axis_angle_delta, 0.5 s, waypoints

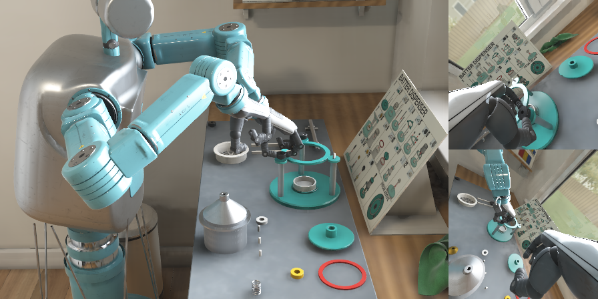R 450 -291 273, 0 0 -100, 77 64 0, 13, tips 17 27 106, 17 67 108, 6 43 74. L 528 -53 129, 0 0 -100, -100 -7 0, 10, tips 17 -28 106, 18 -63 108, 7 -44 71. Base. Camera 436 -1474 865, -3 89 -45, 100 2 -3

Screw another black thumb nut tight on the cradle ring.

right position: 0.0 0.0 0.0; gripper: 1.3; thumb: 0.0 0.0 0.0; index: 0.0 0.0 0.0; middle: 0.0 0.0 0.0
left position: 0.3 -0.2 0.0; rotation: 0.00 0.01 -1.00 59.7; gripper: 0.0; thumb: 0.0 -0.4 -0.2; index: 0.1 0.7 -0.3; middle: 0.0 0.0 -0.5
base: 0.0 0.0 0.0
